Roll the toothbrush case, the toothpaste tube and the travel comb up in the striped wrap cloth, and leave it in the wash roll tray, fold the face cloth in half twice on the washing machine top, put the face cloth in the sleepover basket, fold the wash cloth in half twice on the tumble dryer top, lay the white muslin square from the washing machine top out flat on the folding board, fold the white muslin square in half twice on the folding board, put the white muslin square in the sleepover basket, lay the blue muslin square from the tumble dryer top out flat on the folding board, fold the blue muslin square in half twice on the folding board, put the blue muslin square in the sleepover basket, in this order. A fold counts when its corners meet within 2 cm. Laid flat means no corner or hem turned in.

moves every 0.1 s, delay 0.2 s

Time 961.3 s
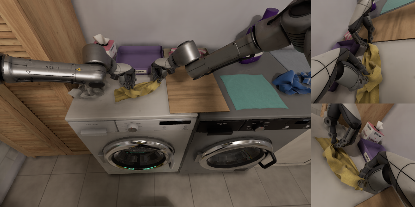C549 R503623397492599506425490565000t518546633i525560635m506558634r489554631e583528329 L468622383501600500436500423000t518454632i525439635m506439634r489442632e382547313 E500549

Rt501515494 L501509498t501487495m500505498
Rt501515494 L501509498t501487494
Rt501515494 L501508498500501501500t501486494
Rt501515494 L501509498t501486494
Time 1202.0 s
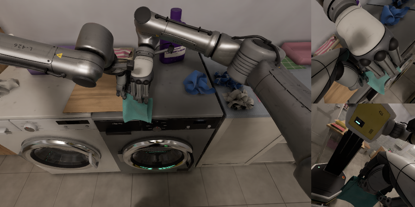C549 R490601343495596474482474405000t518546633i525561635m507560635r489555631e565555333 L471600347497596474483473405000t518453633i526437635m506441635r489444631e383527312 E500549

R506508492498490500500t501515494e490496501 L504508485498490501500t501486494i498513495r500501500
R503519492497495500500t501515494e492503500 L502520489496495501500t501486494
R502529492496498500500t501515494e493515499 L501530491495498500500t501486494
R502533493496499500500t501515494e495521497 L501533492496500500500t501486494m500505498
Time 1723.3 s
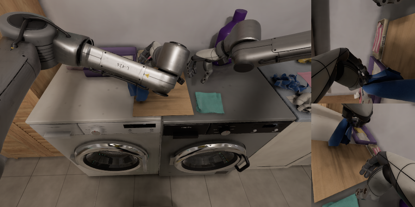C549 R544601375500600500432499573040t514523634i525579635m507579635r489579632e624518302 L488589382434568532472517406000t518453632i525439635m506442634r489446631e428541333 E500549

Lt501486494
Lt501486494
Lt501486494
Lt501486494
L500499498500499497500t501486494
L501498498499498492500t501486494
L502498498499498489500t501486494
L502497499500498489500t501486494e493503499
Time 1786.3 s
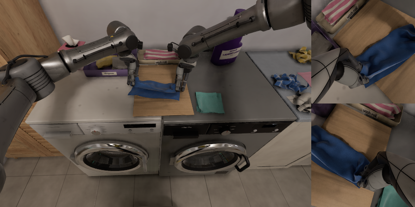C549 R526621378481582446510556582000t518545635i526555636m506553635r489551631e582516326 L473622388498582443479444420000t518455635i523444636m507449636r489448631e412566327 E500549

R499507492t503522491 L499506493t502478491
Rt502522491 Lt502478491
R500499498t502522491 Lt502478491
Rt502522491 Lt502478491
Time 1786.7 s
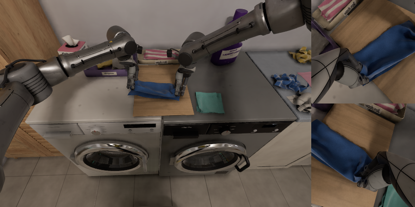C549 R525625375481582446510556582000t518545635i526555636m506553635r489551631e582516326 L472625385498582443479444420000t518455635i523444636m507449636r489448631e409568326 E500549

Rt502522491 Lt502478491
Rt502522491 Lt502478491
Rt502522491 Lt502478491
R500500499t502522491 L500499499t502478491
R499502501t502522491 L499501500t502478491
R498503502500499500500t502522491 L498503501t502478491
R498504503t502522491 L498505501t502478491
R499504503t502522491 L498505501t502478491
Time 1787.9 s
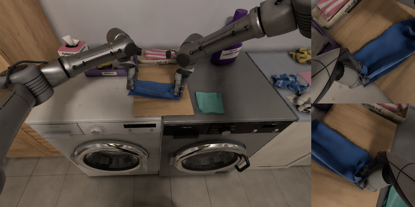C549 R524627377482582446510556582000t518545635i526555636m506553635r489551631e581519327 L471627386498582442479443420000t518455635i523444636m507449636r489448631e410569326 E500549

Rt502522491 Lt502478491
Rt502522491 Lt502478491
Rt502522491 Lt502478491
Rt502521491i496486494r500501501 Lt502479492
Rt501514495i497492497m500498499r500504501 Lt501486495i500510496m500501498r500497500
R501498499t501506498i498497499m500501500r500504500 L501499499500499500500t501494498i501504499m500498499r500496500
Rt500497499i499506500m500506500r500508500 Lt500503499i501497499m500492499r500492500
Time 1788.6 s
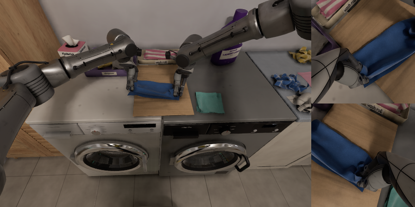C549 R524628377482582446509556582000t518545635i526555636m506553635r489551631e580520328 L471628387497582442479443420000t518455635i523444636m507449636r489448631e410569326 E500549

R501498498t500500499i499500499m500503500r500503500 L501498498t500499500i499499500m500496500r500497500
R501498498t499496500i499502498m501505500r500505500 L501498498501500499500t500503500i500494500m500494501r500496500
Rt500497500r500502500 Li499497498
R500498499t499494500i500505499m500505500r500505500 Lt499506500i500495499m500495500r500494500
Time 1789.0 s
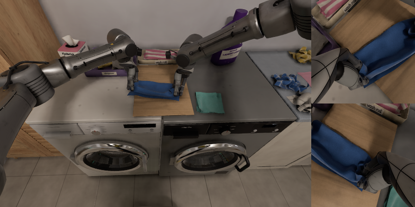C549 R524628377482582446509556582000t517544634i525558636m506557635r489558631e581520327 L471628387498582442480443420000t517457634i525442636m507443635r489442631e410570326 E500549

R500498499t499493500i500508501m500507500r500507500 L500498499500499500500t499508500i500494500m500493500r500492500
hold
Rr500504500 Lm500496500
L501499498
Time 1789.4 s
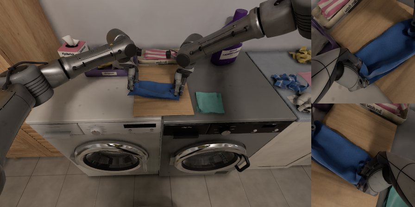C549 R524627377482582446509556583009t516538634i525563635m507563635r489563631e581519327 L472628387499582443480444420009t516462635i525436635m507437635r489436631e410570326 E500549

hold
Rt500499500i500501500m500501500r500501500 L499499498t500501500i500499500m500499500r500499500
R503499498e497500501 L497499499501500500500
R504498497501501500500t500498500i500501500m500501500r500501500e499498500 L495498499t500501500i500498500m500499500r500499500
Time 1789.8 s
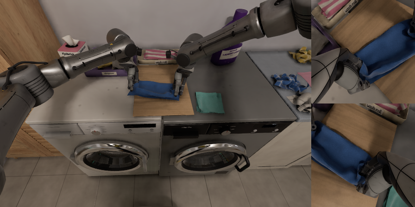C549 R524627377482582446509556582016t516535634i525567636m507567635r489567631e581519327 L472628387499582443480444420016t516465634i525434636m507433635r489433631e410570326 E500549

R504497497m500501500r500501500 L494498499502501500500t500501500i500499500r500499500
R505497497502500499500i500501500m500502500r500501500 L495498499t500502500i500499500m500499500r500499500
R505498497t500499500r500501500 L495498500502500500500r500499500
R505499498502500500500t500499500i500502500r500502500 L495498500i500498500m500498500r500498500
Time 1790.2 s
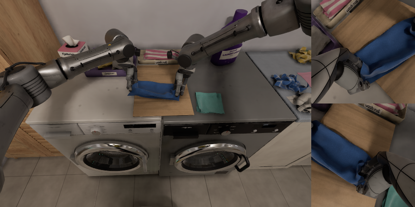C549 R526627377482583447510555583019t516533634i525568636m507568635r489568631e581518327 L470628387499583444480445419018t516466634i525432636m507432635r489432631e408570325 E500549

R505499498502500500500t500499500 L494498499502500499500t500501500i500499500r500499500
R505498498r500501500 L495498499
hold
R501499498
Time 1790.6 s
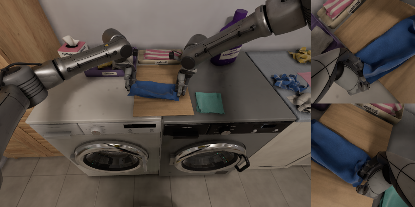C549 R528627376482584449510553584021t516532634i525569636m507569635r489570631e582516326 L468627387499584446479447418021t515468634i525431636m507430635r489430631e405570324 E500549

hold
hold
R503499497502501500500 L497498498502500500500
R506498496503501499500t500499500m500501500 L494498498503500500500i500499500r500499500
R508498495504500499500 L492498498503500500500
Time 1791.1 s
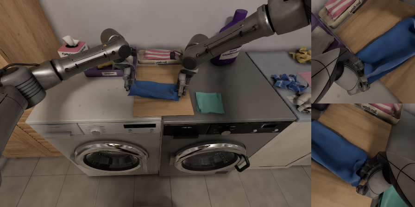C549 R528627376483585449510553585022t515532634i525570636m507569635r489570631e583516326 L467627387500585447479448417022t515468634i525431636m507430636r489430631e405570323 E500549

R507498495504500499500e508500497 L493498498503499500500t500501500
R507499495504501499500e511503497 L493498498503499499500e492498497
R508499495504501500500e512503497 L493497499503500499500
R508499495503500500500e512503497 L493497499504500500500
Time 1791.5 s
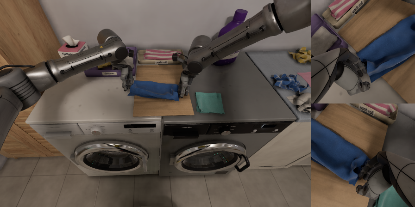C549 R531626375483587454511548587023t515531634i525570636m507570635r489570631e585513324 L464627387500587450479451415022t515469634i525430636m507430636r489429631e401570322 E500549

R507499495503500500500e511505498 L493498499503499500500
R504499496e506506500 L495499498502500500500
hold
L500499499
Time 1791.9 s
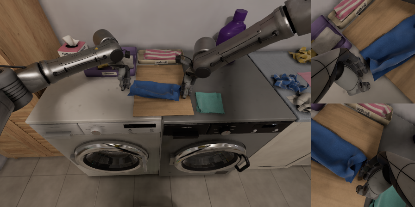C549 R534626374484590459512544589023t515531634i525570636m507570635r489570631e590513322 L461626387501589455480456413023t515469634i525430636m507430636r489429631e396569320 E500549

hold
hold
hold
hold
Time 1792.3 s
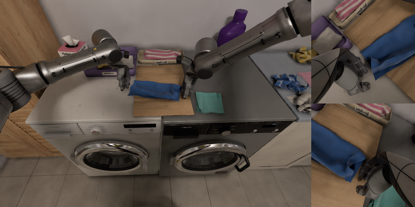C549 R535626374483590459512543589023t515531634i525570636m507570635r489570631e592513322 L461626387500589455479456412023t515469634i525430636m507430636r489429631e396569320 E500549

L501499499
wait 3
R500490497505500499500t500498500i500502500m500502500r500502500e507500497 L500490496504499499500t500502500i500498500m500498500r500498500
R501481495510501498500e517498492 L500481495509498498500t500501500i500499500r500499500
R501476494511501498500t499497500i500504500m500503500r500504500e516495491 L500476494511498497500t500503500i500497500m500497500r500497500
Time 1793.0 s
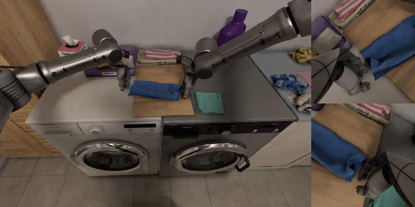C549 R535626373484590460512543590023t515531634i525570636m507570635r489571631e591513322 L461626387501590456479457412023t515469634i525430636m507430636r489429631e396569320 E500549

R499478495510501498500t500499500i500501500m500501500r500501500 L501477495510499498500t500501500i500499500m500499500r500499500
R496481502508500499500t499497500i500503500m500503500r500503500 L504480499508499498500t499503500i500497500m500497500r500497500
R493483508507500499500t500499500i500501500m500501500r500501500 L507483504507498498500t500501500i500499500m500499500r500499500
R492483510506500499500t499496500i500504500m500504500r500504500 L510483506506498499500t499504500i500496500m500496500r500496500
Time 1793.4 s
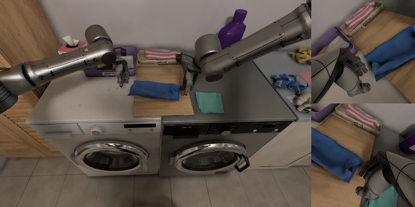C549 R534617373486596474514528595029t515528634i525573636m507573635r489574631e598510318 L461617387504595470480471406028t515472634i525427636m507427636r489426631e389567317 E500549

R491483510506500499500t500499500i500501500m500501500r500501500 L510482505506498499500t500501500i500499500m500499500r500499500
R492483509506499499500t499496500i500504500m500504500r500504500 L510481504506498499500t499504500i500497500m500496500r500497500
R492484508506499499500 L509482503506499499500i500497500r500497500
R495489505r500502500 L506489502504499499500
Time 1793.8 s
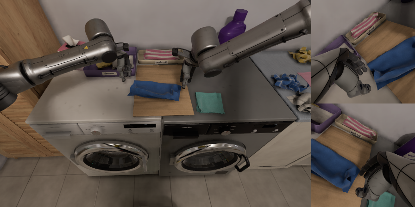C549 R531610378488598483514519597034t514526634i525576636m507576635r489577631e597508317 L465610389507597479483480403034t514474634i525424636m507424636r489423631e389566316 E500549

Lr500499500
hold
hold
hold
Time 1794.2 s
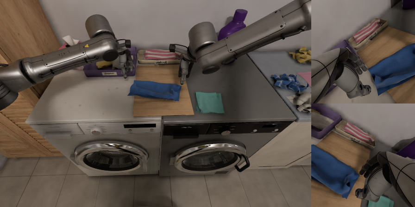C549 R529606380489598487514515598040t514523634i525579636m507579635r489579632e596507317 L467606391508598483484485402040t514477634i525421636m507421636r489421631e390565317 E500549

R500499499501500500500
R498502499502500500500t500498500i500501500m500502500r500502500e496502503 L503501498501500500500
R493507499503501501500 L508507498503500499500
R490511499504501502500t500497500i500502500m500502500r500503500 L513511497504501498500
R490513500505501502500i500502500m500502500 L515512497504501498500
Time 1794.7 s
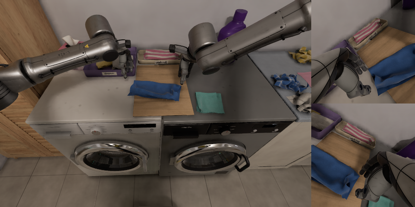C549 R529607380489599488514513598041t514523634i525579636m507579635r489580632e596507318 L468607391508598484484485402040t514477634i525421636m507421636r489421631e390566317 E500549

R490513500505501501500t500498500i500503500r500502500 L515512497504500498500
R490513500505502501500t500498500i500503500m499502500r500502500 L515513496504500497500
R489513500505502502500t500498500m499502500r500502500 L514513496504500497500t500501500m500499500r500499500
R489513499505501502500t500497500i500503500m500503500r500503500 L513513496504500497500
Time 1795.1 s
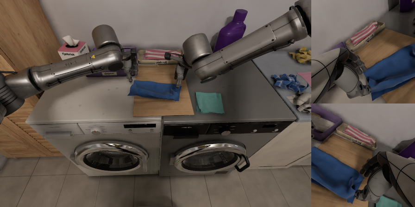C549 R525612381487599495515507599046t514520634i525582636m507582635r489583632e595513321 L474612390511599489483491402040t514477634i525421636m507421636r489421631e392571317 E500549

R490513499505501502500 L514512497505500497500
R491514499505501502500t500497500i500503500m500503500r500503500e495518507 L514513497505500498500
R494515499 L511514498503500498500
R497515499i500501500m500501500 L505517499501500499500
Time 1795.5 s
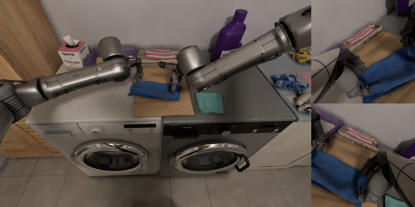C549 R520618382484599502517501599052t513517634i525585636m507585635r489586632e593521324 L479618389515599495483498402041t514478634i525421636m507420636r489420632e394578316 E500549

R499516500 L501518500
R500516500501500500500 L501518500
R501513500 L501514500e503506499
L500506499
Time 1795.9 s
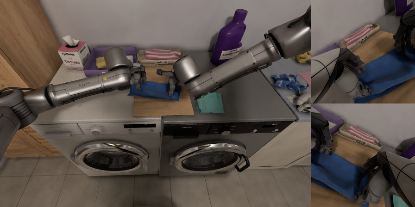C549 R518625382483599504518499598055t513515634i525587636m506587635r489587631e592527326 L482625389517599498482501402041t514478634i525421636m507420636r489420632e396583315 E500549

hold
R500499498
L500499499
hold
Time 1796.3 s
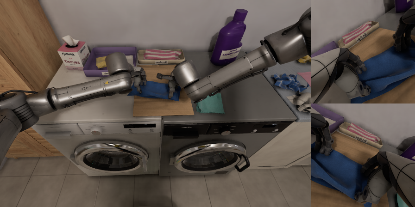C549 R518628382484599505518498598055t513515634i525587636m507587635r489587631e592530326 L483628389517599498482501402041t514478634i525421636m507420636r489420632e396585314 E500549

L500500500
R500501499 L500502499
R500503499 L500503499
R500504499 L500504499
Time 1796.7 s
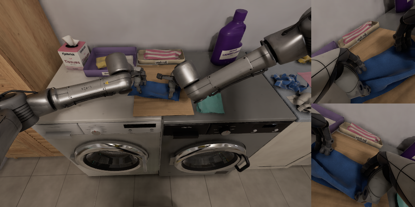C549 R518628382483598505518498598055t513515634i525587636m507587635r489587631e592530326 L483628390517599498482501402041t514478634i525421636m507420636r489420632e396585314 E500549

R500504499 L500504499
R500504499 L500505498
hold
L500504499
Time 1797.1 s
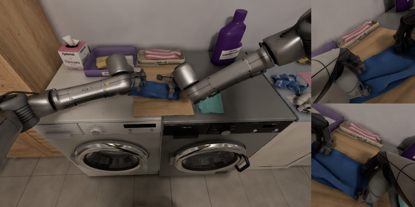C549 R518630382483598505518498598055t513515634i525587636m507587635r489587631e592532327 L482630390517599498482501402041t514478634i525421636m507421635r489420632e396586314 E500549

L501503499m499500500
R500503499
hold
R500502499
hold
Rt500499500 Lm500500501
hold
Rm500500501
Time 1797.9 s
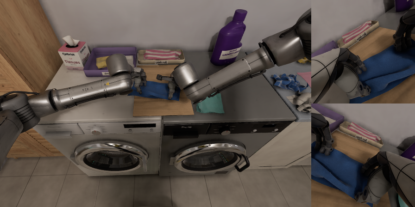C549 R518630383484598505518498598056t513515634i525587636m507587635r489587631e592532327 L483630390516599498482501402041t514478634i525421636m506421635r489420632e397586314 E500549

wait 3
Rt500498500i500502500m500503501r500502500 L500503498t500502500i500497500m500497501r500498500
R500502500 L500502497m500496501
R501502501t499496500i500503499m500505500r500502500 Lt500503500
R501503501499500500500t499496500m500506500r500502500 L500503497t499505500i500498500m500495501r500498500
R501502501t499496500i500502500m500507500 L499503496t499504500
R501502501t499494500i500503501m500508501r500503500 L499502496t499506499i500497499m500493500r500497500
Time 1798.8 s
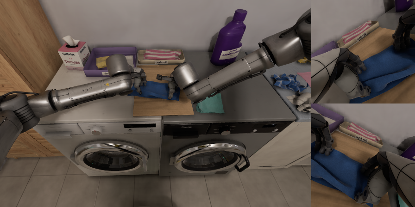C549 R518630383484598505518497598059t512513634i525589635m507587635r489589631e592532327 L483630390517599498482501402044t514479634i525418636m506419635r489418632e396586314 E500549

R501502502 L500503496r500498500
Rt499494500i500503500m499508501r500504500 L500503496t499507499i500496500m500493500r500496500
R501503501 Lm500493501
Rm499507501
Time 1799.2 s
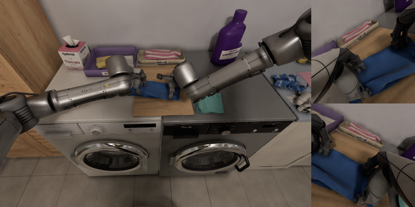C549 R518630384484599505518498598068t512509634i525592636m507592635r488592631e591532327 L482630389517599498482501402052t513484633i525416635m506415635r488415631e396586313 E500549

R500502499m500506501
Rm500504501r500499500 Lt500498501
Rt500505500i500497500m500499500r500496500 Li500501500r500501500
Rt501511500i500495500m500495500r500494500 Lt500493501i500503500m500500501r500504500
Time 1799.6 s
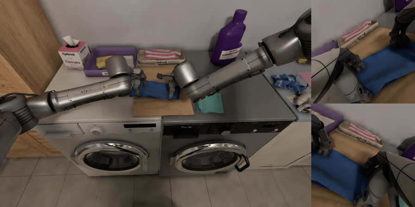C549 R519630385484599505518498598073t511506634i525594635m506595635r488595631e591532327 L482630388517599498482501402060t512489633i525413635m506412635r488412631e396587313 E500549

Rt501516500i499492500m500494500 Lt501489500i499505500m500502501r500505500
Rt500510500m500494500r500496500 Lt501490499m500503500
Rt500505500i500496500m500493500r500494500 Lt500494499i500503499m500503500r500504500
Ri500497500m500493500r500493500 Lt500498500i500503500m500504500r500504500
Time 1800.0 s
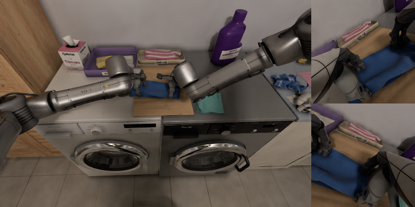C549 R519630385484599505518498598061t513515634i525589635m506593635r489590631e591532327 L482630388517599498482501402053t513483634i525416636m506412635r488416632e396586313 E500549

Rr500494500 Lt499501500r500504500
Ri500498500m500495501r500495500 Li500501500
Ri500498500r500496500 Lm500503501r500503500
Rr500496500
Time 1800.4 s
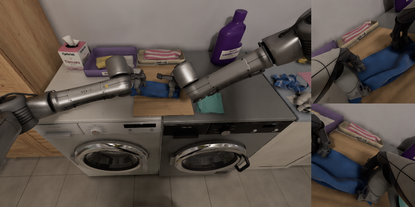C549 R518630384484599505518498598051t513519634i524584636m507587635r489583631e591532327 L482630388517599498482501402045t514478633i524420635m507415635r489421632e396586313 E500549

R500503498i500498500m500497500
Rm500497500r500498500 Lm500501500
hold
Rr500498500 Lt500501500
R500500498m500498500 L500500498
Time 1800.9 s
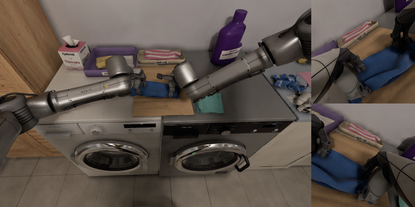C549 R519630385484599506518497598047t513519634i524581636m507583635r489577631e591532327 L482630388517599499482502402045t514479633i525420635m507416635r489423631e395586313 E500549

R500496498 L500496498t500501501
R500492499m500498500 L500492498
R500489499i501501500m499500500r500503500 L500489498
R500488498t499497500i501504500m500504500r500510500 L500489498t500503500i500496500m500499500r500492500
R500489498t499493500i500507500m500508500r500511500 L500489499t499506499i500493500m500496500r500489500
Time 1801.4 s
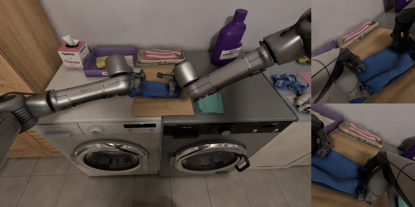C549 R519628384484599505518498598046t513520634i524581636m507581635r489576631e592531326 L482629388517599498482501402046t514480634i525420635m507417635r489423631e395586313 E500549

R500493499t498490500i500510500m500510500r500512500 L500492500t499505499
Rt499491500i500509500m500509500r500510500 Lt500503500
hold
R500499499
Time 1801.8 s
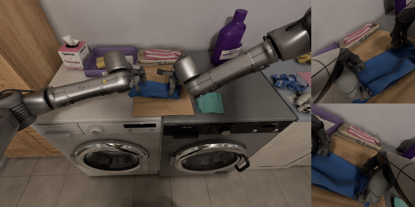C549 R518625384484599505518498598059t512513634i525589636m507589635r489588632e592528326 L482625388517599498483501402055t513485634i525414635m507414635r488414632e395584314 E500549

hold
hold
R505496497499493498500t500502500i500498500m500498500r500498500 L502496499500505502500t500498500r500501500
R509492495498486496500i500499500m500499500r500495500e507484494 L504492501500510504500t500494500i500503500m500501500r500502500
R511490495498483496500t500509500i499495500m500497500 L504490502499513505500t500498500i500501500
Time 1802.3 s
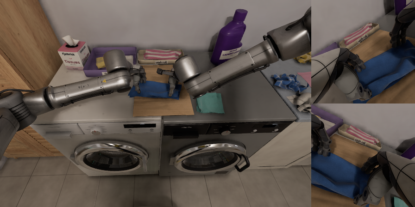C549 R518624384484599505518498598070t512508634i525594636m507594635r489594632e592528326 L482625388517599498482501402056t513486634i525413635m507413635r488413631e395584314 E500549

R512490495497483495500t500501500i500498500r500499500 L503490502499513505500t500498500i500504500m500504500r500503500
R511490495497484495500t501503500i500495500m500495500r500497500 L503490501499512504500t500496500i500502500m500502500
R511490494497484495500t501503500i500496500m500495500r500495500 L503490501499512504500t500499500i500501500
R511490494497484495500t501503500i500495500m500495500 L503490501499512505500t500498500i500502500m500503500r500502500
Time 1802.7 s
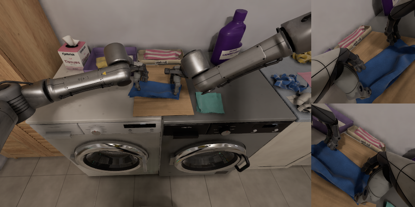C549 R523621382490599498495501600062t512513634i525590636m507591635r489590632e596521323 L483622389509599494466498406051t513482634i525415635m507414635r489415631e396578317 E500549

R511489495497483496500t501504500i500495500m500495500r500495500 L503490501499513505500t500497500m500502500r500503500
R511490495497483495500t501504500i500495500m500495500r500495500e502486494 L503490501499513505500t500499500i500500501m500501500r500501500
R511491495497484495500i500495500m500495500r500495500e501488495 L503490502499512505500t500498500i500503500m500503500r500503500
R509492495498484496500t501504500i500495500m500495500r500496500e498488496 L504491502499512504500t500498500i500501500m500501500
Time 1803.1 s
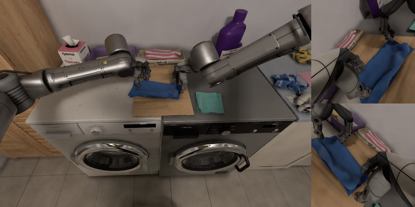C549 R528617380498600493472506596053t513516634i525585636m507585635r489585632e597513319 L485618389501600492450493414045t514479634i525418635m507418635r489418632e398571320 E500549

R508494495498483496500t501504500m500496500e495488497 L505492502499512504500t500492499i500505499m500502500r500503500
R506496495498483496500t500501500i500499500m500501500e492490499 L509494501498513504500t500499500i500502500m500502500
R505498495497483497500t500505499i500496499m500499500r500499500e489490501 L512496501498513503500t500498500i500502500m500501500
R504499496497483497500t500501500i500499500e485489502 L513497502498513502500t500494499i500504500m500503500
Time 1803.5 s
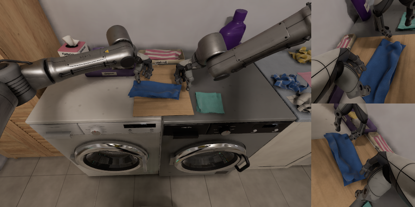C549 R532614378506599490449512585042t514521634i525579636m506579635r489579632e598508317 L486615390493599491436488424040t514476634i525420635m507419635r489421632e401565323 E500549

R504499496498483497500t500502500i500499500m500499500r500499500e486491503 L513497502498513502500t500501500i500501500r500501500
R504498496499483497500t500506499i500497500m500499500e492498503 L513497501498513503500t500498500i500501500m500501500
R504499495498483497500t500501500i500499500m500501500r500499500e504510503 L513497501499513503500t499504500m500501500
R504500494497482497500t500504500i500498500m500499500e511518503 L514497501499512503500t500502500
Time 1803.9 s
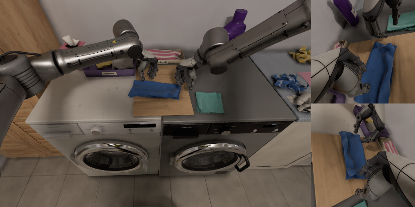C549 R534614377513599489431517570039t514523634i525577635m506578635r489578632e595504316 L491614391487599489423483439032t515471633i525424635m507423635r489422632e408562327 E500549

R504499494497482497500t500499500i500501500 L514497501498513503500r500501500
R504499495498483497500t500501500i500499500m500499500 L513497502498513503500
R503498495498484498500t500498500i500501500m500499500 L512497501498512502500
R502498496499489499500m500499500 L507497500499507501500
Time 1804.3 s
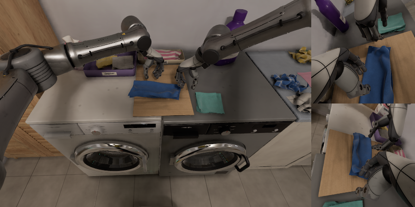C549 R536614375519598490416522549033t515527634i525575635m506578635r489577632e598508317 L496613392480598490413478455035t514475634i525424635m507423635r489423631e417559330 E500549

L502498499
hold
hold
hold
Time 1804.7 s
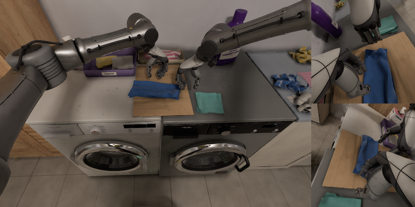C549 R537614374522597492409524535035t514525634i525576635m506577635r489577632e601512317 L500612393477597490409475466035t514475634i525424635m507424635r489423631e422558331 E500549

hold
L499500499
L498500499
hold
hold
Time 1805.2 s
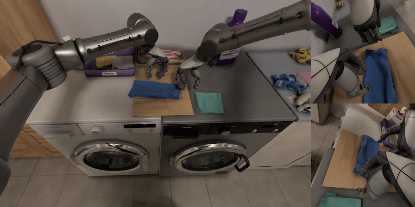C549 R537614374523597492410524535035t514525634i525576635m506577635r489577632e601512317 L500613393477597490409475466035t514475634i525424635m507424635r489423631e422558331 E500549

hold
R493503498501504500500 L507504498
R487508498502507500500 L515508498501500499500
R484510499502508500500e476493509 L519510498
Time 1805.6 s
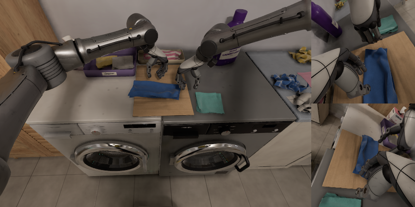C549 R537614374523597492410524535035t514525634i525576635m506577635r489577632e601512317 L499613393477597490409475465035t514475634i525424635m507424635r489423631e422558331 E500549

R483509499502509500500e475493509 L518510498501501499500
R483509498503509499500e481499508 L518510498
R484510498503508500500e489507507 L518511497501500499500
R487512499502505501500e493514508 L516512496
